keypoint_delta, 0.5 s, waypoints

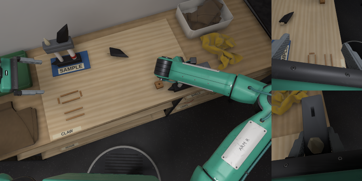R 265 791 372, 73 65 22, 30 0 -96, 44. L -366 656 285, 76 61 21, 17 12 -98, 110. Base. Camera 1002, 0 94 33, 100 0 0

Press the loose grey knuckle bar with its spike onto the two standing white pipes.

R500512500503500491497500510 L500500500 B500500500
